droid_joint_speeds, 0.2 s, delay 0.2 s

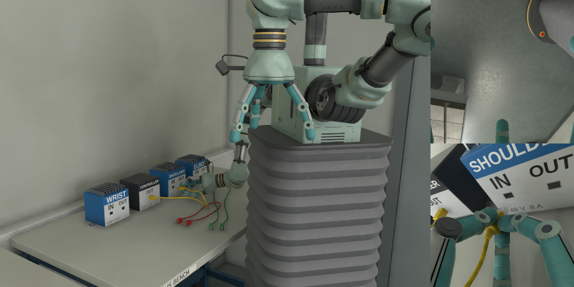R joints 6 70 -80 99 95 89 90, 347 -534 54, 90 -36 -25, -39 -40 -83, 5, tips 0 -15 149, 2 2 143, -12 7 147. L joints 8 121 9 119 -90 109 -96, 299 412 484, 0 0 -100, 0 -100 0, 142, tips 0 82 147, 71 -41 147, -71 -41 147. Torso joints 486. Base. Camera 537 1131 627, -19 -96 -22, -98 19 1

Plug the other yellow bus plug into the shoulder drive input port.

[0.01, -0.04, 0.01, -0.08, -0.02, 0.00, 0.09, 1.00, 0.000, 0.000, 0.000, 0.000, 0.000, 0.000, 0.000, 0.000, 0.000, 0.00, 0.00, 0.00, 0.00, 0.00, 0.00, 0.00, 0.00, 0.000, 0.000, 0.000, 0.000, 0.000, 0.000, 0.000, 0.000, 0.000, 0.000, 0.000, 0.000, 0.00]
